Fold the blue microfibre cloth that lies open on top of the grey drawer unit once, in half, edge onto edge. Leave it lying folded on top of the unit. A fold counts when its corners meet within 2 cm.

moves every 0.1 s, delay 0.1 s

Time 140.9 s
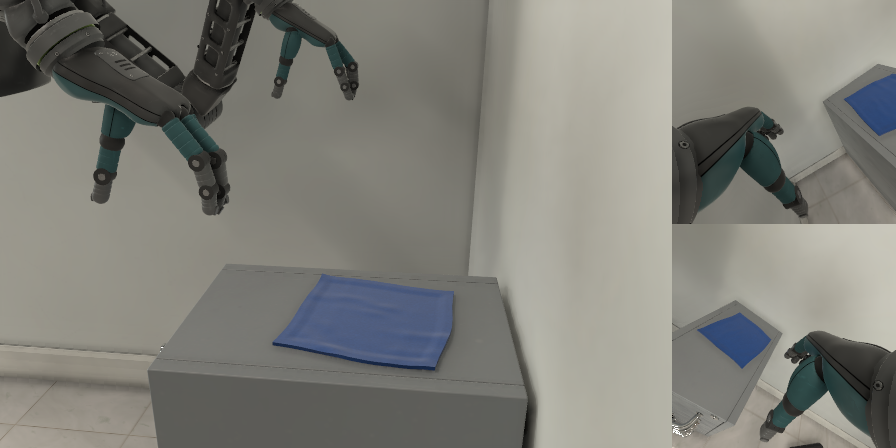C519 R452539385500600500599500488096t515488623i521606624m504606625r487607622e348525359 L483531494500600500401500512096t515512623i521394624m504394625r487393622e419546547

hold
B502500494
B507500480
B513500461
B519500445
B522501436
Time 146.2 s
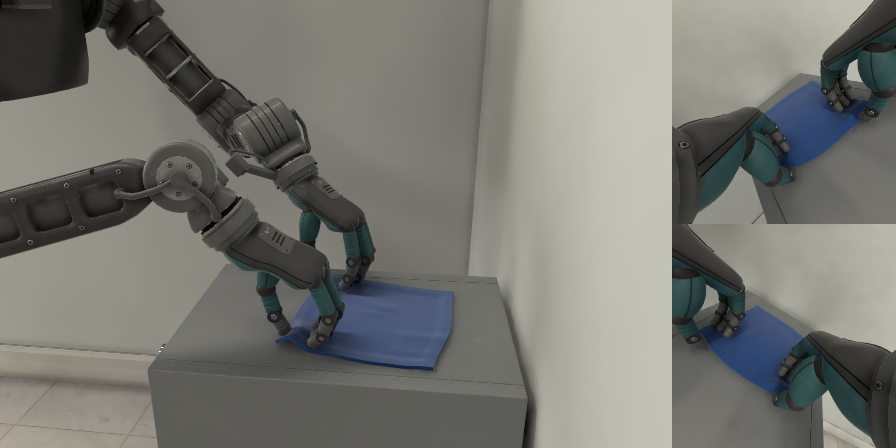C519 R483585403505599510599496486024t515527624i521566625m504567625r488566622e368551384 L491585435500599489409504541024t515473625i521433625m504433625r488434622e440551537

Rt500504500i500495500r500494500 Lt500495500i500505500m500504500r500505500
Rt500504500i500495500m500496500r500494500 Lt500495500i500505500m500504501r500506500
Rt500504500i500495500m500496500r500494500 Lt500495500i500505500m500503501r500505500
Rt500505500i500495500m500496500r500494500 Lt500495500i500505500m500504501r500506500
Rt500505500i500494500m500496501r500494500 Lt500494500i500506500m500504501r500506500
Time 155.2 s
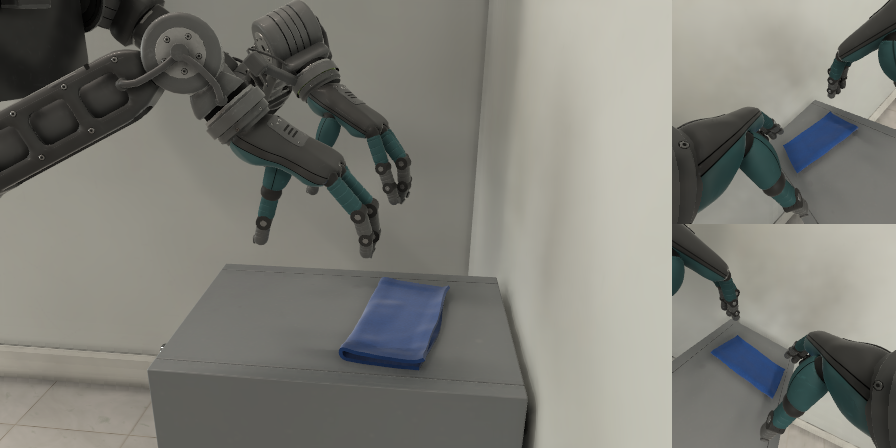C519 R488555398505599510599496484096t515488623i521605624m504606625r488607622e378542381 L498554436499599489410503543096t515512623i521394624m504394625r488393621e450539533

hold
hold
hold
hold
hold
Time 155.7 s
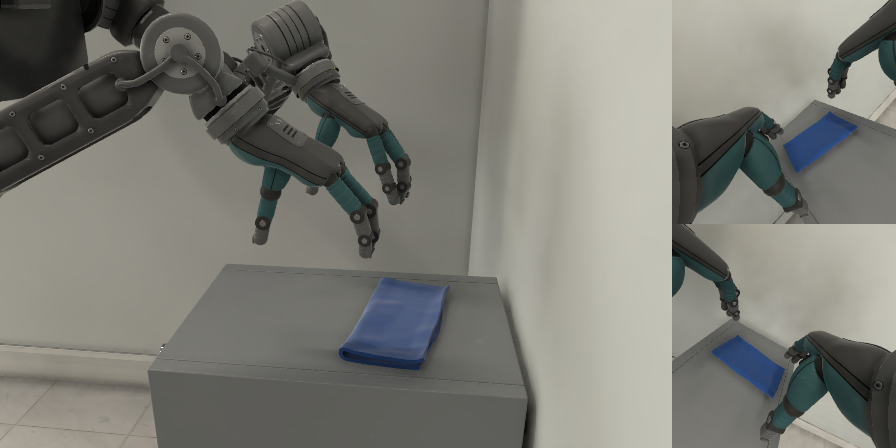C519 R488555398505599510599496484096t515488623i521605624m504606625r488607622e378542381 L498554436499599489410503543096t515512623i521394624m504394625r488393621e450539533

hold
hold
hold
hold
hold
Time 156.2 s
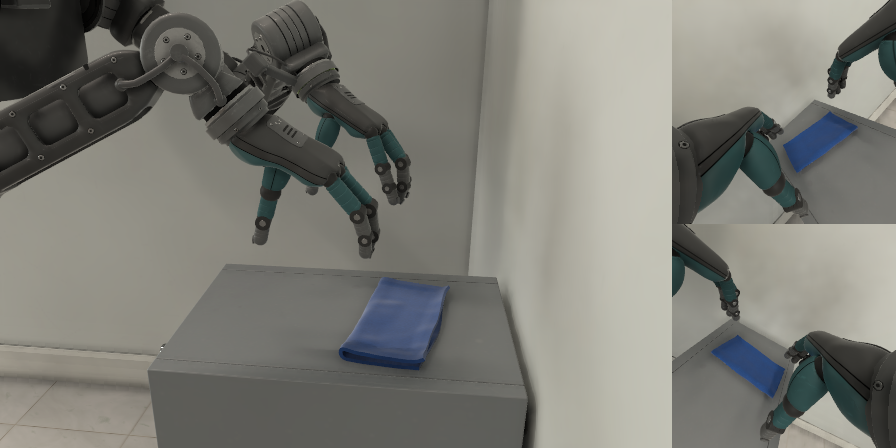C519 R488555398505599510599496484096t515488623i521605624m504606625r488607622e378542381 L498554436499599489410503543096t515512623i521394624m504394625r488393621e450539533

done
